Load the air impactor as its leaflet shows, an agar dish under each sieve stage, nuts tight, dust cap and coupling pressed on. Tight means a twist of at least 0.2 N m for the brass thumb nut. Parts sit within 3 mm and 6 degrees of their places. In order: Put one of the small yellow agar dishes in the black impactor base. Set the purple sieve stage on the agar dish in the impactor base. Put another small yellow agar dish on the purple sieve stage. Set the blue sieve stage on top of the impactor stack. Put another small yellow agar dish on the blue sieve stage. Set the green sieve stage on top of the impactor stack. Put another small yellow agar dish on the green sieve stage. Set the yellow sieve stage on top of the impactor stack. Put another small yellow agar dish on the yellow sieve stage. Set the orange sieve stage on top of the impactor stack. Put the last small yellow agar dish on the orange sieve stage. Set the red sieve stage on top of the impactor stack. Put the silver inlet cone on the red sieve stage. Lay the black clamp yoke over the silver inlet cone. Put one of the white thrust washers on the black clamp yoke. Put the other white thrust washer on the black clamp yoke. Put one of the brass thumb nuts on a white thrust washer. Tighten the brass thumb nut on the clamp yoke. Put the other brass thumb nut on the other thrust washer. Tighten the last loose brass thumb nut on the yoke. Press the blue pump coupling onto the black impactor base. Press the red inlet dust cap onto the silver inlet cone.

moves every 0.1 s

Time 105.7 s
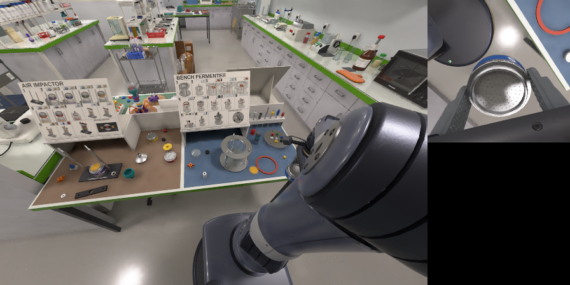C549 R580623322500600500524500597071e538523265 E494549

B506572501
B506571501
B505568502
B505568502
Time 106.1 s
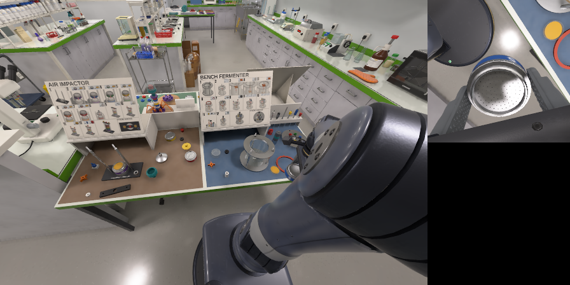C549 R580624322500600500524500597071e537523265 E494549

B505565501
B505561501
B504557501
B504555501
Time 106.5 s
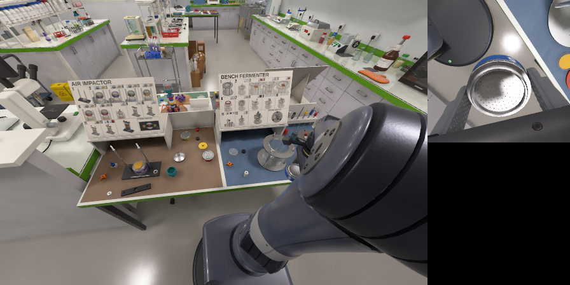C549 R580624322500600500524500597071e534523265 E494549

B504552502
B504546502
B504542501
B503537500
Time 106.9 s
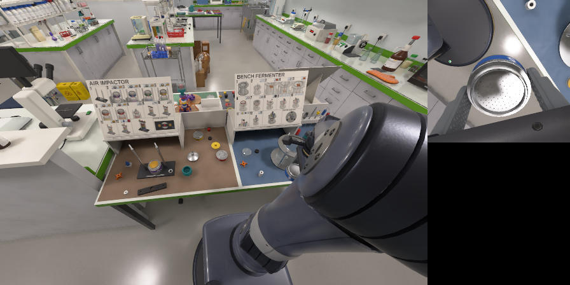C549 R580623322500600500524500597071e534523265 E494549

B502533500
B502527501
B502522501
B501517500
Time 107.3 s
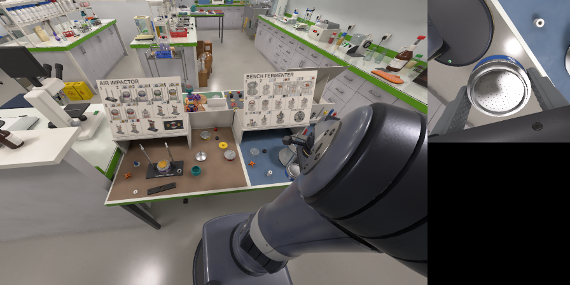C549 R580623322500600500524500597071e535523265 E494549

B501512500
B501506500
hold
hold
